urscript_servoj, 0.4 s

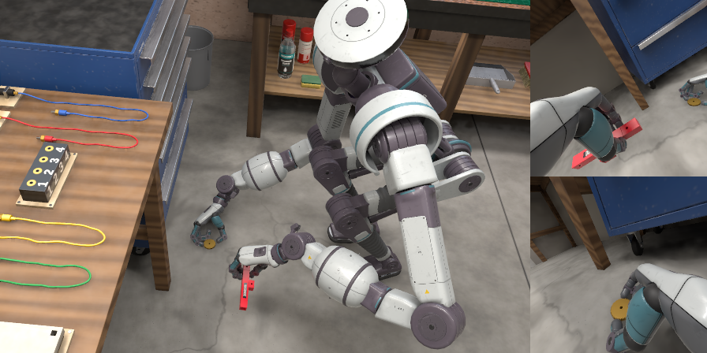R joints 40 12 -3 72 83 -44 -33, 629 -130 7, -6 76 -65, 100 7 -1, 30, tips 24 23 135, 24 93 137, 8 54 93. L joints 37 57 -37 133 -2 -51 55, 556 198 277, 16 -5 -99, -95 25 -17, 16, tips 22 -40 153, 29 -76 154, 6 -76 153. Torso joints 30. Base. Camera 801 1134 1734, -20 -67 -72, -97 21 7
servoj([0.7058, 0.2087, -0.0598, 1.2502, 1.4561, -0.7679, -0.5697]) # right
rq_move(190) # right
set_thumb([0.024, 0.023, 0.135]) # right
set_index([0.024, 0.093, 0.137]) # right
set_middle([0.008, 0.054, 0.093]) # right
servoj([0.6475, 0.9998, -0.6379, 2.3225, -0.0422, -0.8861, 0.9557]) # left
rq_move(221) # left
set_thumb([0.022, -0.040, 0.153]) # left
set_index([0.029, -0.076, 0.154]) # left
set_middle([0.006, -0.076, 0.153]) # left
set_torso([0.030])
set_base([0.000, 0.000, 0.0000])

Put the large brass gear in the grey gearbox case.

servoj([0.7120, 0.2046, -0.0576, 1.2309, 1.4645, -0.7692, -0.5881]) # right
set_thumb([0.024, 0.023, 0.134]) # right
servoj([0.6484, 0.9996, -0.6383, 2.3231, -0.0419, -0.8879, 0.9548]) # left
rq_move(252) # left
set_thumb([0.023, -0.066, 0.143]) # left
set_index([0.029, -0.059, 0.148]) # left
set_middle([0.006, -0.065, 0.149]) # left
